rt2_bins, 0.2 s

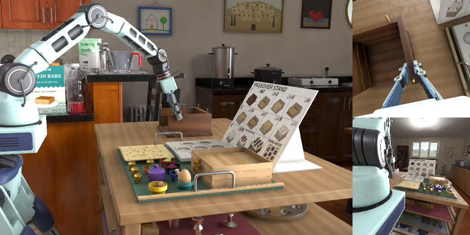R 654 306 103, 35 2 -94, 3 -100 -1, 16. Base. Camera 277 -1269 376, 22 96 -17, 97 -23 1

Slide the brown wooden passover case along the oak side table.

0 109 117 128 128 128 128 255 128 128 128
